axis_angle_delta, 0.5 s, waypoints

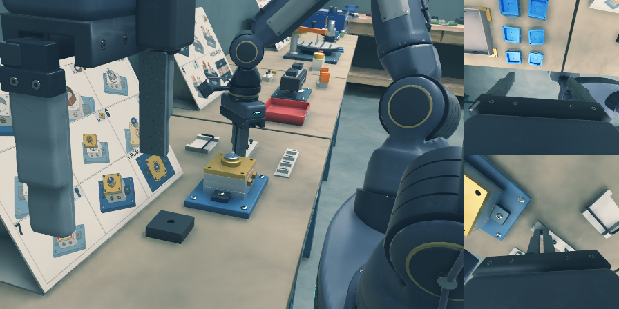R 392 -309 31, 0 0 -100, 71 -70 0, 6. L 303 385 283, 0 0 -100, 0 -100 0, 110. Base. Camera 167 624 402, 23 -90 -36, -96 -27 7

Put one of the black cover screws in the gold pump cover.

right position: -0.5 1.1 4.0; rotation: 0.00 0.01 1.00 6.5; gripper: 0.0
left position: 0.0 0.0 0.0; rotation: 0.07 -1.00 0.04 0.1
base: 0.0 0.0 0.0
